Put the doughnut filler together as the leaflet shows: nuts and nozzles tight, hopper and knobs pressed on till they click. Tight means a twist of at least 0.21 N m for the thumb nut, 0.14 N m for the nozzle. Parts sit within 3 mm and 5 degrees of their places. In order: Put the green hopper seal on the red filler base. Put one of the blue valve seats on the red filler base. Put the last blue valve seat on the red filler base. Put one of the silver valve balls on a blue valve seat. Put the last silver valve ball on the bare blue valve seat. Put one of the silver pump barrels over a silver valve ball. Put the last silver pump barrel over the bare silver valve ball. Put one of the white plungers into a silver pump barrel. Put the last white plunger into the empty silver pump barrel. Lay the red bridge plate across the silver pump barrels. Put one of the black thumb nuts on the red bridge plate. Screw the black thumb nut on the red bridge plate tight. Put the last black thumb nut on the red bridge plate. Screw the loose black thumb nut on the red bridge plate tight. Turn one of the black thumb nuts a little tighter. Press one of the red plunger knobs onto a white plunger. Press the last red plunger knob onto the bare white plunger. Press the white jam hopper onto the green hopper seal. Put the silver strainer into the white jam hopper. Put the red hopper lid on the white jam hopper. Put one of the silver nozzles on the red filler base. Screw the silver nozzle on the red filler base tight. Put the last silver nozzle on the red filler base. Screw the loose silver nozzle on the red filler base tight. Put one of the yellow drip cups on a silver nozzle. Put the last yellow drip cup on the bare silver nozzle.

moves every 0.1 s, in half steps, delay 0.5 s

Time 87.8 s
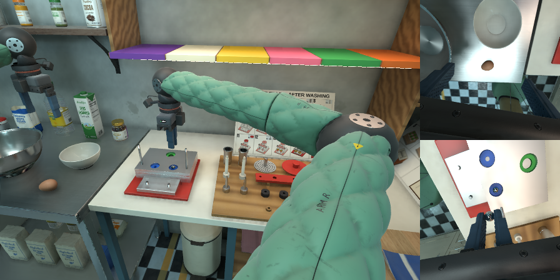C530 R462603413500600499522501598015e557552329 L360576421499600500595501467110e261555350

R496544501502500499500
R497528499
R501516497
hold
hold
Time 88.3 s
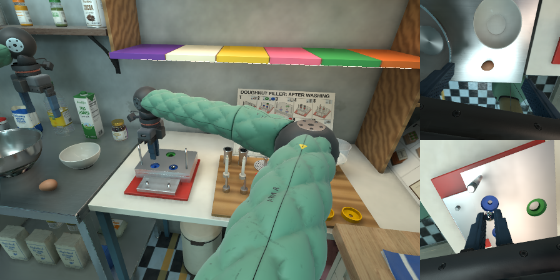C530 R448620419500600499523501597015e546560337 L360576421499600500595501467110e261555351

R501496497
hold
hold
R502496496
hold
R503496498
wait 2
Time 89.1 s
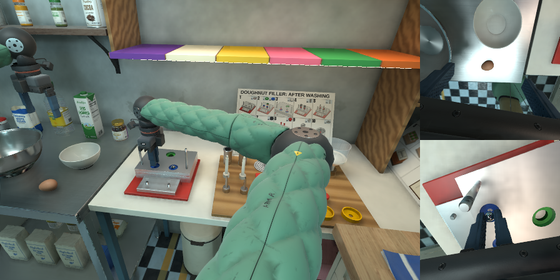C530 R448625419500600500523500597015e545563338 L360576421499600500595500467110e261555351

hold
hold
R501500497
R501502497
R501504497
R502506499
R502506496500500500515
R502502496500500500508
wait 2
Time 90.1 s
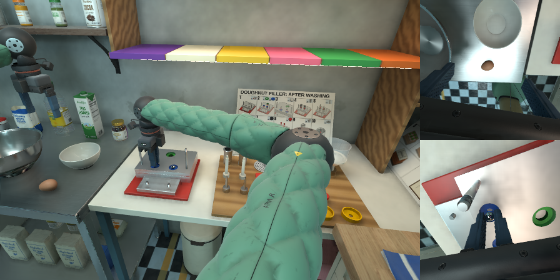C530 R448625419500600500523500597015e545563338 L360576421499600500595500467110e261555351

hold
hold
R501484497
R502468499
R503444498
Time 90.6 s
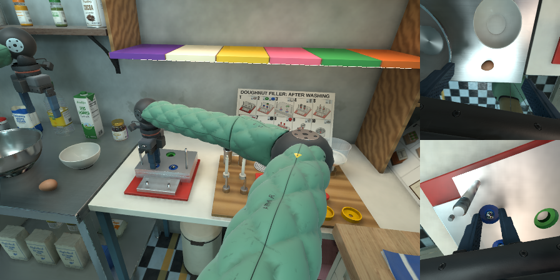C530 R448627419500600500523500597023e545564338 L360576421499600500595500467110e261555351

R509426499500502500505e495468503 Le508506509
R530410506501510502500e503460498
R558412512500518500510e513464491
R584432519500526500500e526474481
R603452526500534500509e531484478 Le508506509
R614474528500536500500e534496475
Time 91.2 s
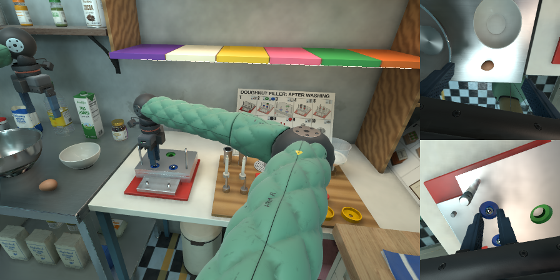C530 R448619419500600500523500597023e546559338 L360576421499600500595500467110e261555351

R614486528500536500508e528504481
R615504526500536500500e529510479
R611510528500536500504
R610516529500536500500
R610522529502536499500
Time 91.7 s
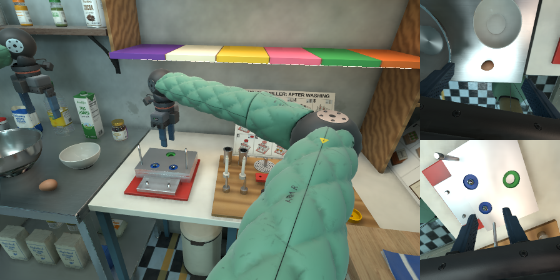C530 R467603425500600500543500590042e555551331 L360576421499600500595501467110e261555351

R606530527502534499500
R596534523502532499500e504522499
R576532517500524500500e498516504
R559528514500518500500
R539524508502512499500
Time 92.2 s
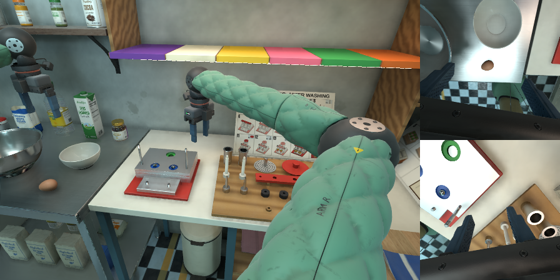C530 R495605433500600499569501572054e564554324 L360576421499600500595500467110e261555350

R524520504502508499500
hold
R503504498
hold
hold
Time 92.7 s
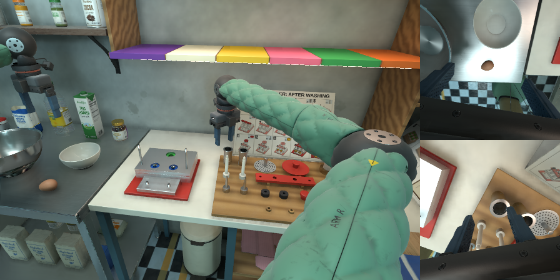C530 R516614438500600499584501555054e567557322 L360576421499600500595501467110e261555350

R502506496
R504518495
R504530495
R502532496
R502528496
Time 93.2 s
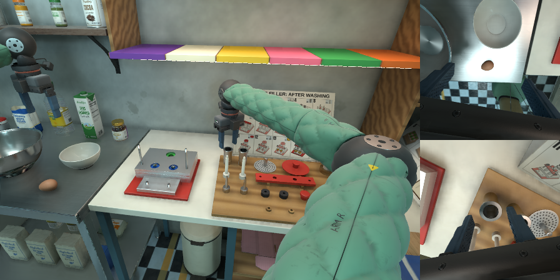C530 R518616439500600500585500553054e568558321 L360576421499600500595500467110e261555350

R501520497
R501510497
hold
hold
R502496496500500500477
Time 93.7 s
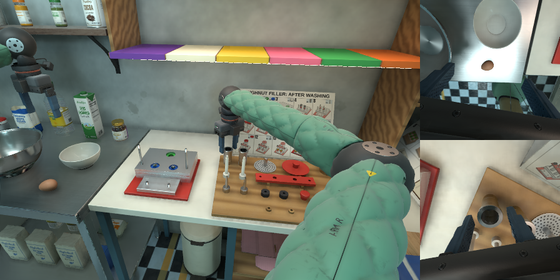C530 R518623439500600500585500553054e568562321 L360576421499600500595500467110e261555350

hold
R501496497
hold
hold
hold
